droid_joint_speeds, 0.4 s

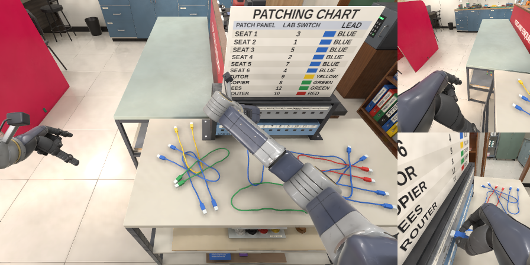R joints 8 57 -56 66 -7 -102 137, 660 -173 997, 61 -2 -79, -5 -100 -1, 2, tips 16 35 125, 16 58 126, 7 45 62, -10 43 56, -22 42 50. L joints 95 53 -68 114 59 -74 46, 456 369 1061, 28 -45 -85, -85 -53 0, 72, tips 15 12 123, 15 -106 124, 6 -44 74, -10 -40 66, -21 -39 60. Torso joints 633. Base. Head 0 47. Camera 113 1 1494, 68 0 -73, 0 -100 0

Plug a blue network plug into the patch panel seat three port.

[-0.06, 0.04, 0.03, -0.11, 0.01, -0.01, 0.03, 1.00, 0.005, 0.024, -0.015, 0.003, -0.024, -0.012, 0.000, 0.000, 0.003, 0.000, 0.000, 0.000, 0.000, 0.000, 0.000, 0.00, 0.00, 0.00, 0.00, 0.00, 0.00, 0.00, 0.25, 0.000, 0.000, 0.000, 0.000, 0.000, 0.000, 0.000, 0.000, 0.000, 0.000, 0.000, 0.000, 0.000, 0.000, 0.000, 0.000, 0.000, 0.000, 0.000, 0.00, 0.00]
